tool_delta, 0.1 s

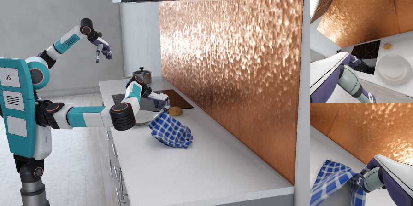R 28 552 1870, 25 97 2, 97 -25 8, 0, tips 16 45 120, 16 59 122, 7 33 70, -7 29 64, -17 31 57. L -310 301 2175, 0 100 0, -56 0 -83, 93, tips 15 10 122, 21 -103 119, 4 -105 123, -13 -106 119, -28 -102 98. Camera 1615, -1 26 97, 100 5 0

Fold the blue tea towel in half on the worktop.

R502479500498497510500t503524487i506469486m500500499r500500499l500500501
